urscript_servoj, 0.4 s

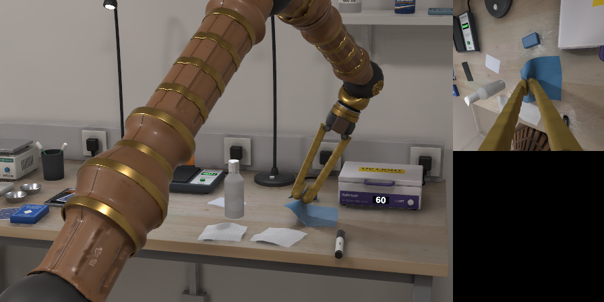R joints -28 50 72 25 71 -34, 845 590 63, -34 27 -90, 71 -56 -43, 2. Camera -209 -875 654, 48 84 -26, 87 -50 -1
servoj([-0.4951, 0.8731, 1.2506, 0.4355, 1.2366, -0.5990])
rq_move(252)

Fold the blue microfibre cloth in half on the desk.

servoj([-0.4003, 0.9912, 1.1042, 0.6511, 1.4994, -0.7061])
rq_move(245)
